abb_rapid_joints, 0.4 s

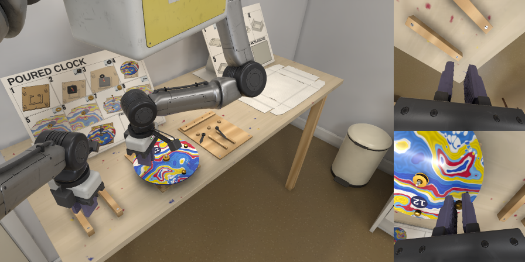R joints -26 4 -67 111 -22 -97 46, 24 63 73, 0 0 -100, -29 96 0, 12. L joints -49 56 -37 138 0 -69 -10, 19 271 95, 0 0 -100, -96 -29 0, 20. Torso joints 542. Base. Camera -399 448 624, 43 -65 -63, -83 -56 1
T_ROB_R: MoveAbsJ [-26.0,4.2,-67.3,111.4,-22.4,-96.8,45.8], vmax, fine, tool0;
T_ROB_R: g_MoveTo 11.8;
T_ROB_L: MoveAbsJ [-48.5,55.9,-36.7,137.6,-0.5,-69.4,-9.5], vmax, fine, tool0;
T_ROB_L: g_MoveTo 19.8;
Set_torso [542.4];
Set_base [0.0,0.0,0.0];

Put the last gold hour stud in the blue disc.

T_ROB_R: MoveAbsJ [-25.7,2.6,-67.4,107.0,-22.4,-93.9,46.8], vmax, fine, tool0;
T_ROB_R: g_MoveTo 0.0;
T_ROB_L: MoveAbsJ [-48.6,56.0,-36.6,137.5,-0.5,-69.3,-9.5], vmax, fine, tool0;
Set_base [0.0,0.1,0.0];
